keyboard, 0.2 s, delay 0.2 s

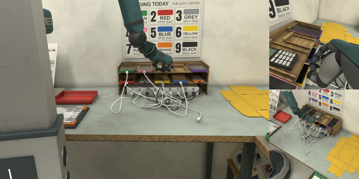R 132 230 1056, 4 84 54, 99 3 -12, 0, tips 17 36 106, 20 55 109, 6 45 63. Base. Camera 1178, -1 29 96, 100 3 0

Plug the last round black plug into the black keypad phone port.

> w4
